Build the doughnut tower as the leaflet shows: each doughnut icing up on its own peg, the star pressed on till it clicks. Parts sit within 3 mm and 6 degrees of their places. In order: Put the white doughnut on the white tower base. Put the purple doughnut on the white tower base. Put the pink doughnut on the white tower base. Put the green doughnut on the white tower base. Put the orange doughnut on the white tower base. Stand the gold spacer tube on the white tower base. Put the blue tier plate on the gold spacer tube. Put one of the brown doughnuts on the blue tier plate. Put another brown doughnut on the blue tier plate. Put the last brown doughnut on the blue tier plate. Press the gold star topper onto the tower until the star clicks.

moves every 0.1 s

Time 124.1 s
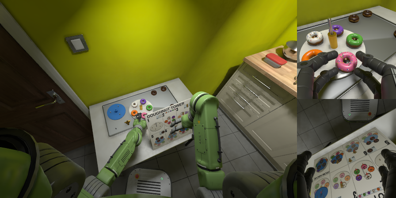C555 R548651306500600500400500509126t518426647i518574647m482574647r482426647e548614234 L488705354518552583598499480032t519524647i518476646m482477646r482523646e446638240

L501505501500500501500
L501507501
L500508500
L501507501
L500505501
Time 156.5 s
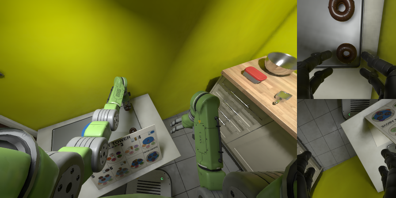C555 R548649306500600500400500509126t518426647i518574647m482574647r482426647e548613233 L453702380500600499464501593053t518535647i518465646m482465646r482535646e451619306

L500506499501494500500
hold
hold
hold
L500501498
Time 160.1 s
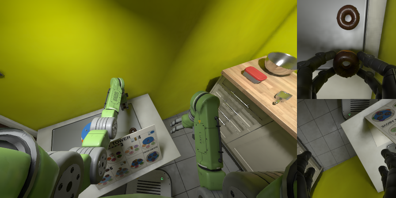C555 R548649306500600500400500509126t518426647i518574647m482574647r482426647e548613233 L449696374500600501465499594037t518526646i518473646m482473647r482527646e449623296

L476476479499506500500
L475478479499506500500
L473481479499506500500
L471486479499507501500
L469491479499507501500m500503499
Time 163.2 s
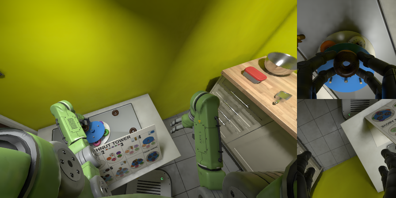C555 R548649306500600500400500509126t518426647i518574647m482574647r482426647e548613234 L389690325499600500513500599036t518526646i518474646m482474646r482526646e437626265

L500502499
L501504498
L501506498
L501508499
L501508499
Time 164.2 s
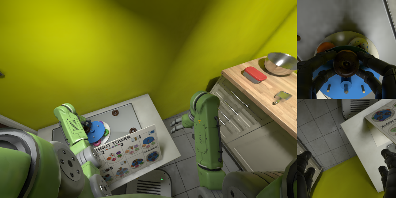C555 R548649306500600500400500509126t518426647i518574647m482574647r482426647e548613234 L389697325499600500513500599036t518526646i518474646m482474646r482526646e437628264

L501502499
hold
Lt500499500i500502500m500502500r500498500
Li500501500m500501500r500499500
Lt500501500i500499500m500499500r500501500
Li500499500m500498500r500502500
Lt500502500i500498500m500498500r500502500
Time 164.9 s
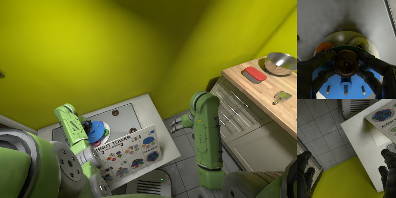C555 R548649306500600500400500509126t518426647i518574647m482574647r482426647e548613234 L389698325499600500513500599038t518527646i518473646m482473646r482527646e437629264

Lt500503500i500497500m500497500r500503500
Lt500506500i500494500m500494500r500506500
Lt500507500i500493500m500493500r500507500
Lr500506500
Lt500503500
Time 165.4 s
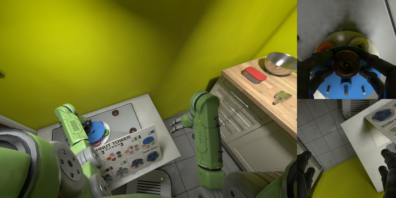C555 R548649306500600500400500509126t518426647i518574647m482574647r482426647e548613234 L389698325499600500513500599052t518534646i518466646m482466646r482534646e437629264

hold
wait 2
L500495499
L500490499
L501485499500500499500
L502481500
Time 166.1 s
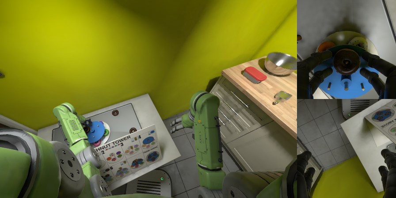C555 R548649306500600500400500509126t518426647i518574647m482574647r482426647e548613234 L389695325500600500513500599055t518536646i518465646m482465646r482535646e437628264

L503479503500498500500e499491502
L506479509500495500500
L511483519500490500500
L516489527500486500500
L521494531500484500500
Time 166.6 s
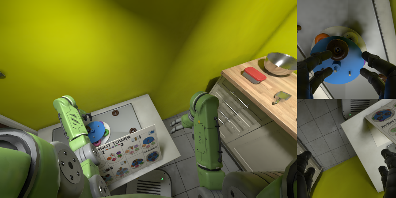C555 R548650306500600500400500509126t518426647i518574647m482574647r482426647e548614234 L393686332500600500500500600055t518536646i518465646m482465646r482535646e436625268

L523499529500483500500
L524502528500483500500
L525504528501483499500
L525505527501483499500
L525505527501483500500t500499500i500501500m500501500r500499500
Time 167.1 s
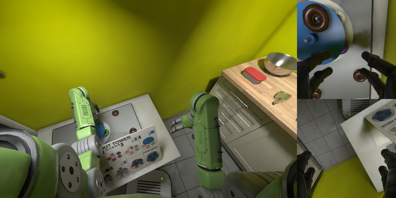C555 R548650306500600500400500509126t518426647i518574647m482574647r482426647e548614234 L406688347500600499470501595055t518536646i518465646m482465646r482535646e437626277

L525504527501483500500i500500501
L525504527501483500500
L525505527500484500500
L525507525500484500500
L524513520501486500500
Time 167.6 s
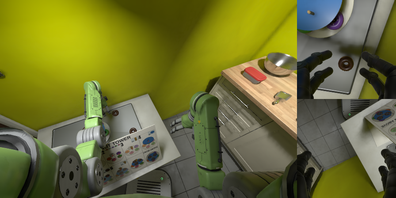C555 R548650306500600500400500509126t518426647i518574647m482574647r482426647e548614234 L419691362500600499443501582054t518535646i518465647m482465646r482535646e439625288

L523521514501488500500
L520523509501491500500
L517520506501493500500
L513516503501494500500
L509511502501496500500
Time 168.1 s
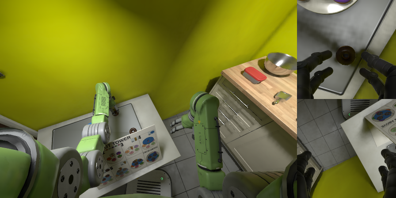C555 R548650306500600500400500509126t518426647i518574647m482574647r482426647e548614234 L428702367500600499430500572054t518535646i518465647m482465646r482535646e442627292

L505506500
L502501500
hold
hold
L500502499
L500505499
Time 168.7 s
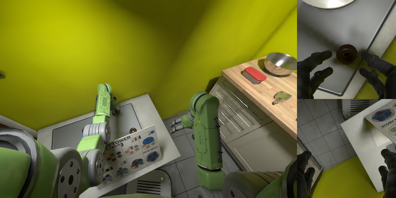C555 R548650306500600500400500509126t518426647i518574647m482574647r482426647e548614234 L430704368500600500429500571054t518535646i518465647m482465646r482535646e442627293

L500508499
L500510499501499499500
L500512499
L499513499
L500512499
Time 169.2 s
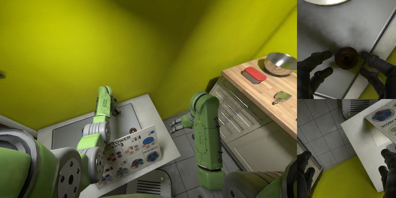C555 R548650306500600500400500509126t518426647i518574647m482574647r482426647e548614234 L429710368501600500429500570054t518535646i518465647m482465646r482535646e442628294

L500511499
L500508499
L500506499
L501505498
L501503499
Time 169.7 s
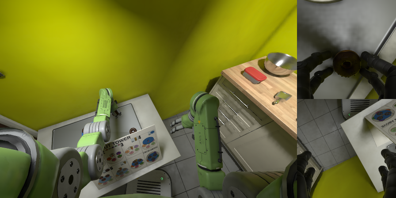C555 R548650306500600500400500509126t518426647i518574647m482574647r482426647e548614234 L429714367501600500429501570054t518535646i518465647m482465646r482535646e442628295

hold
L500500499
hold
Lt500495500i500506499m500505500r500495500
hold
Lt500495500m500505500r500495500
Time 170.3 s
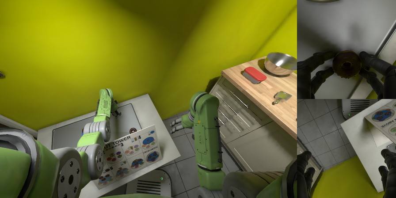C555 R548650306500600500400500509126t518426647i518574647m482574647r482426647e548614234 L429715367501600500429500570045t518530646i518470646m482469646r482531646e442628295

Lt500495500i500505500m500505500r500495500
Lt500495500r500495500
Lt500501500i500504500m500499500r500501500
Lt500498499m500503499r500497499
Lt500496499i500504499m500506499r500495499
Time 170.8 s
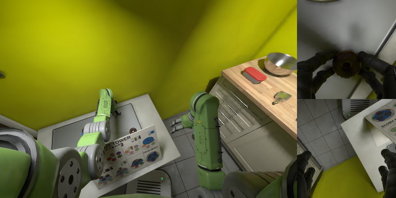C555 R548650306500600500400500509126t518426647i518574647m482574647r482426647e548614234 L429715367501600500429500570039t518528646i518473647m482470646r482529646e442628295

hold
hold
Li500504499
L500497500m500502499r500496499
L500493500t500499500
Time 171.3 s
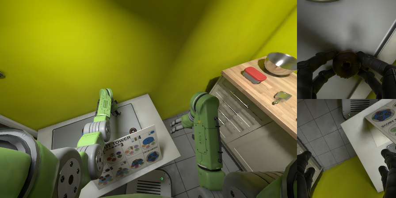C555 R548650306500600500400500509126t518426647i518574647m482574647r482426647e548614234 L429715368501600500429500570035t518525646i518474646m482474646r482527646e442628295

L500487499m500502500
L501482499
L503478499
L506474501
L512471503500499500500
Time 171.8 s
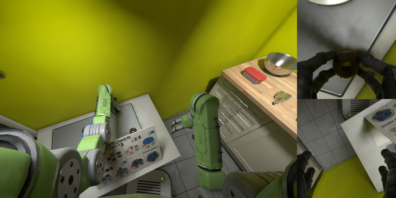C555 R548650306500600500400500509126t518426647i518574647m482574647r482426647e548614234 L431704368501600501429500570035t518525646i518474646m482475646r482527646e442628292

L519469505499497500500
L522469506499497500500
L522472506499497500500
L518476505500497500500
L515479504
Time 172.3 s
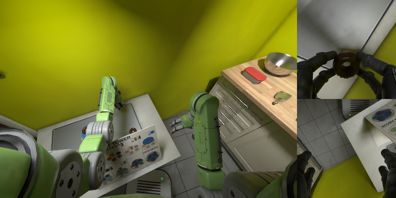C555 R548650306500600500400500509126t518426647i518574647m482574647r482426647e548614234 L441690371500600501425500566034t518525646i518474646m482475646r482527646e446625293

L512484502500499500500
L509488502500499500500
L506493501
L503496500
hold
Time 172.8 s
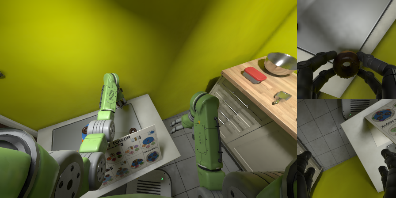C555 R548650306500600500400500509126t518426647i518574647m482574647r482426647e548614234 L444686372500600501424500565034t518525646i518475646m482475646r482527646e448623294

hold
B499501500
B493505501
B482512504
B470520507
B459527509
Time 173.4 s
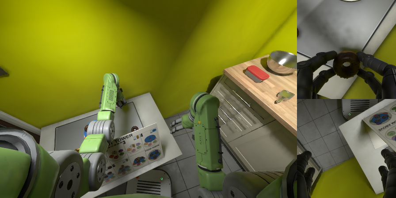C555 R547650304499600499400499509126t518426647i518574647m482574647r482426647e546613230 L443686370500600500424500565034t518525646i518475646m482475646r482527646e445623291

B452532510
B449535510
B450534510
B454531509
B463525508
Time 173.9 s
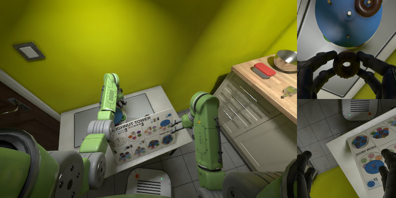C554 R549650307500600500400500509126t518426647i518574647m482574647r482426647e550614235 L445686373501600501424500565034t518525646i518475646m482475646r482527646e450623296

B474518506
B487509503
hold
hold
hold
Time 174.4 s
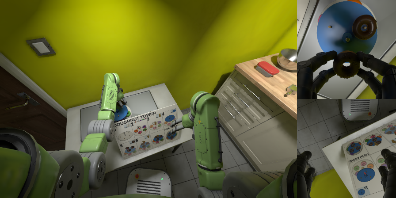C555 R549650306500600500400500509126t518426647i518574647m482574647r482426647e549614234 L445686373500600501424500565034t518525646i518475646m482475646r482527646e448623295

hold
hold
hold
hold
hold
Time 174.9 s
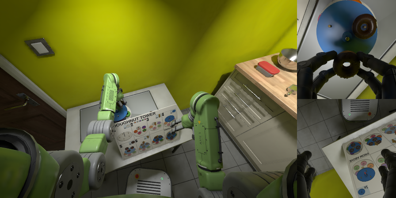C555 R548650306500600500400500509126t518426647i518574647m482574647r482426647e549614234 L445686372500600501424500565034t518525646i518475646m482475646r482527646e448623295

hold
hold
L501502499
L500504498
L500506498
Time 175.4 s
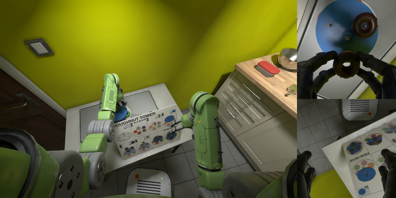C555 R548650306500600500400500509126t518426647i518574647m482574647r482426647e548614233 L444687372500600500424500565034t518525646i518475646m482475646r482527646e448623294

L500508499500500500500
L501512500499500501500
L501514500
L501513500
L500512499
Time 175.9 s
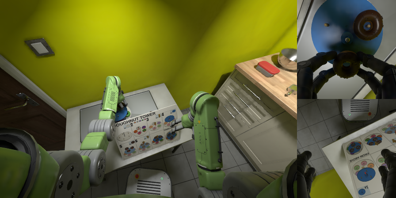C555 R548650306500600500400500509126t518426647i518574647m482574647r482426647e548614233 L445693372499600499424500565034t518525646i518475646m482475646r482527646e448624296

L500510498
L500508498
L500505499
L500503500
L500502499
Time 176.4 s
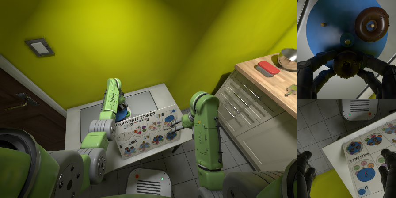C555 R548650306500600500400500509126t518426647i518574647m482574647r482426647e548614234 L445697372499600499424500565034t518525646i518475646m482475646r482527646e448625296

hold
hold
hold
L500499498500501500500
L500500498
L500501498
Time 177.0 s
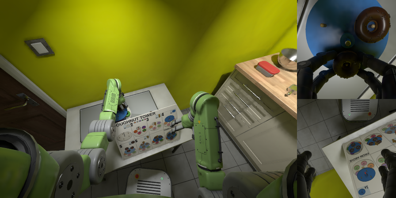C555 R548650306500600500400500509126t518426647i518574647m482574647r482426647e548614234 L445698372499600499425500566034t518525646i518475646m482475646r482527646e448625296

hold
hold
Li500502500
Lt500502500i500499500m500498500r500501500
Lt500507500i500493500m500493500r500505500
Lt500510501i500490501m500490501r500509501
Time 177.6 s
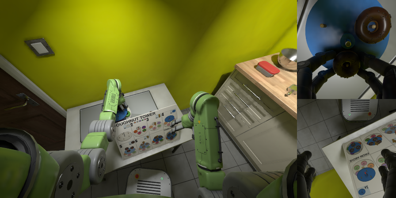C555 R548650306500600500400500509126t518426647i518574647m482574647r482426647e548614234 L445698372499600499425500566042t518530646i518471646m482471646r482529646e448625296

hold
Lt500505500i500495500m500495500
hold
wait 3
L500495499
L500491499
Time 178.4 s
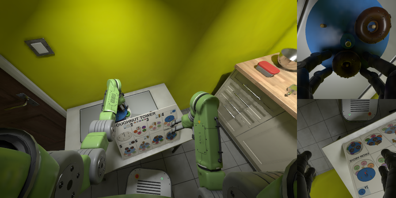C555 R548650306500600500400500509126t518426647i518574647m482574647r482426647e548614234 L445698372499600499425500566056t518536646i518464646m482464646r482535647e448625295

L500485499501500500500
L501482500501499500500
L506480501500497500500
L513481504500494499500
L522484507500489500500
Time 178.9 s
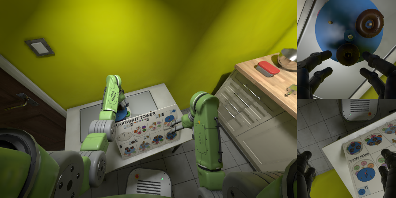C555 R548650306500600500400500509126t518426647i518574647m482574647r482426647e548614234 L447689373500600500422500563056t518536646i518464646m482464646r482535647e449624295

L529488508499486500500
L531494502499484500500
L528499497499484500500t500499500
L527502493498483500500
L526502493498483499500
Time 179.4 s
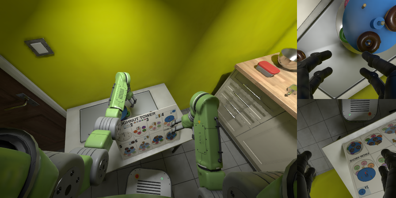C555 R548650306500600500400500509126t518426647i518574647m482574647r482426647e548614233 L461687374499600498408500539055t518536646i518464646m482464646r482535647e454623297

L526502494498484499500
L525503494498484500500
L525503494498484500500
L525503493498484500500i500501500m500501500r500499500
L525502494498484499500
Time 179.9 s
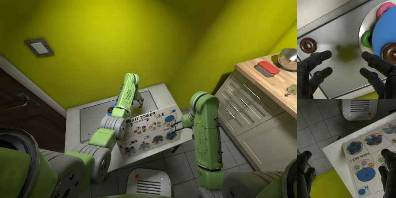C555 R548650306500600500400500509126t518426647i518574647m482574647r482426647e548614233 L475689371500600495401501510055t518536647i518464646m482464646r482535647e460623298

L525502493498484499500
L526503493498483500500
L526503493498484500500
L527508493498486500500
L527514494499489500500
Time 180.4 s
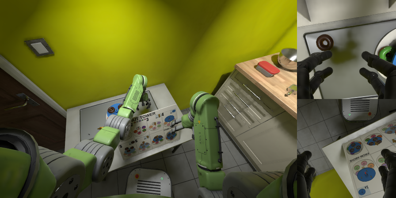C555 R548650306500600500400500509126t518426647i518574647m482574647r482426647e548614234 L488691368502600491402501482055t518536647i518465646m482465646r482535647e465623299

L528520494500491500500
L529522494500493500500
L526520494500494500500
L522516496501495499500
L516512497501496499500
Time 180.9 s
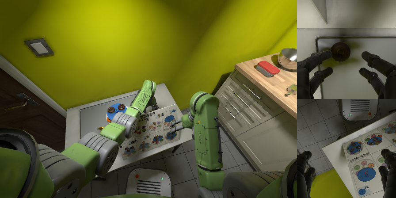C555 R548650306500600500400500509126t518426647i518574647m482574647r482426647e548614233 L502701365503600490405500469055t518536647i518465646m482465646r482535647e472622301

L511508497501497500500
L505504498
L501501499
hold
hold
hold
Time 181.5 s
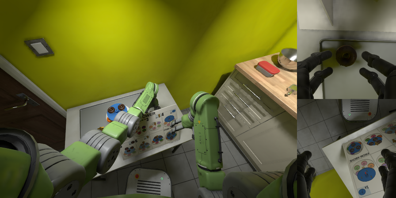C555 R548650306500600500400500509126t518426647i518574647m482574647r482426647e548614233 L505704365503600491406500466055t518536647i518465646m482465646r482535647e474621302

hold
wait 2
L499502499t500499500
L499504499
L500507498499500499500
L500509498
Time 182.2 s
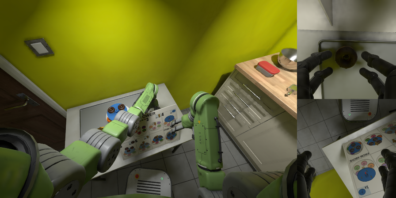C555 R548650306500600500400500509126t518426647i518574647m482574647r482426647e548614234 L505706365503599490406500466054t518535647i518465646m482465646r482535647e474621303

L500512499
L500513499
L500511499
L500509498
L499507499
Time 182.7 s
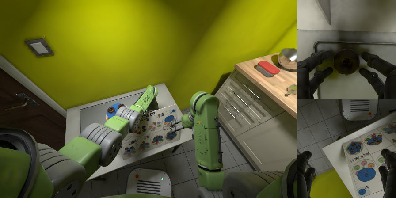C555 R548650306500600500400500509126t518426647i518574647m482574647r482426647e548614233 L505713364503599490406500466054t518535647i518465646m482465646r482535647e475618306

L499506499
L499505499
L500503499
hold
hold
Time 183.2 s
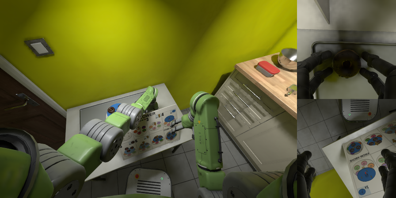C555 R548650306500600500400500509126t518426647i518574647m482574647r482426647e548614233 L506715365504599490406500466054t518535647i518465646m482465646r482535647e476615308

L499499498
hold
Lt500495500i500505500m500505500r500495500
hold
Lt500495500i500505500m500505500r500495500
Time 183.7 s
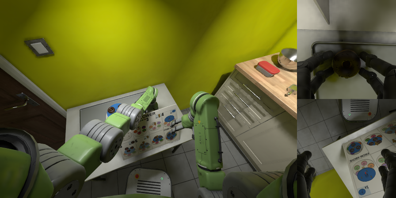C555 R548650306500600500400500509126t518426647i518574647m482574647r482426647e548614233 L506715365504599490406500466046t518531647i518469646m482469647r482532647e476615308

Lt500495500i500505500m500505500r500494500
Lt500495500i500505500m500505500
Lt500498500i500505500m500505500r500494500
Lt500501500i500499500m500499500r500494500
Lt500496499i500504499m500504499r500495499
Lt500495499i500505499m500506499r500494498
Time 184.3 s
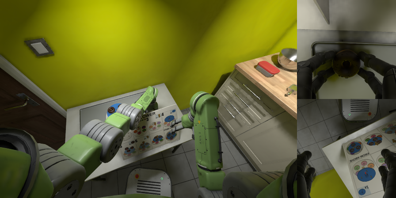C555 R548650306500600500400500509126t518426647i518574647m482574647r482426647e548614234 L506715365503599491406500466040t518528647i518472647m482471647r482528647e476615308

hold
Li500505499m500506499
L499497499
L499493499
L499487500
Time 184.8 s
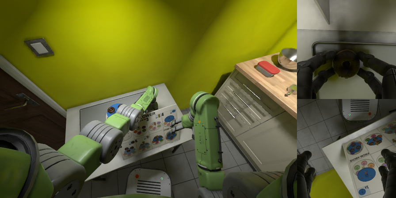C555 R548650306500600500400500509126t518426647i518574647m482574647r482426647e548614233 L505714364504599490406500466037t518526647i518473646m482473647r482527646e476617307

L498481500
L497477500
L494474499
L488471500
L479471500
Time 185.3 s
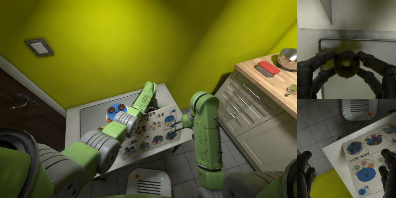C555 R548650306500600500400500509126t518426647i518574647m482574647r482426647e548614233 L503702365504600491406501466036t518526647i518473646m482473647r482527646e472622301

L471471500
L467473500
L465475499
L464479497
L463485494
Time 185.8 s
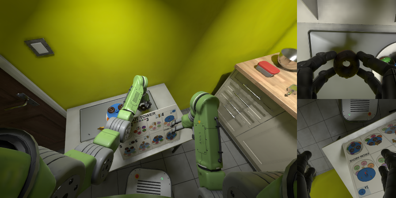C555 R548650306500600500400500509126t518426647i518574647m482574647r482426647e548614234 L487689365504600491406501466036t518526647i518474646m482474647r482527646e464625296

L461491492
L459495490
L458496489
L458497489500501501500
L459497489
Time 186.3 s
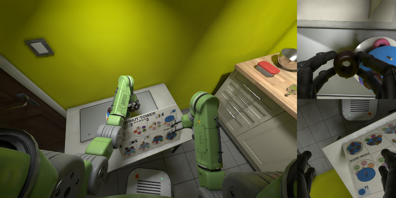C555 R548650306500600500400500509126t518426647i518574647m482574647r482426647e548614234 L467686361504600491406501467035t518526646i518474646m482474647r482526646e455628290

L460499489
L463500488
L467502488
L471504489499500500500m500503499e491499492
L475505490
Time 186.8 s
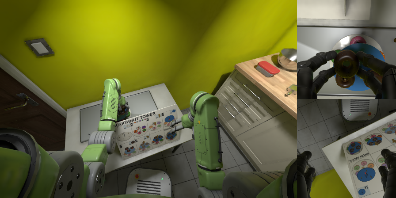C555 R548650306500600500400500509126t518426647i518574647m482574647r482426647e548614234 L448687355504600491406501467035t518525646i518474646m482474646r482526646e449630284

L478504491
L483506492
L488506495
L494508497
L498507499
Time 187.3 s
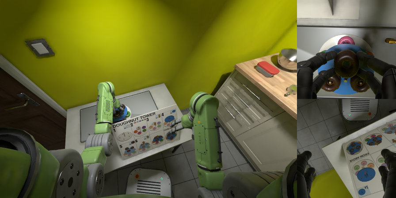C555 R548651306500600500400500509126t518426647i518574647m482574647r482426647e548614234 L440691353504599490406501467035t518525646i518474646m482474646r482526646e446631282

L500505499
hold
hold
hold
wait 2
L501499499
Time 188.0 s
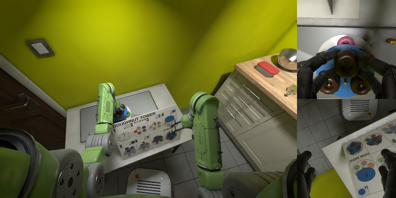C555 R548651306500600500400500509126t518426647i518574647m482574647r482426647e548614234 L440692353504599490406501467035t518525646i518474646m482474646r482526646e446631282

Lt500497499
hold
hold
L500501499i500504499
L501503499500501500500
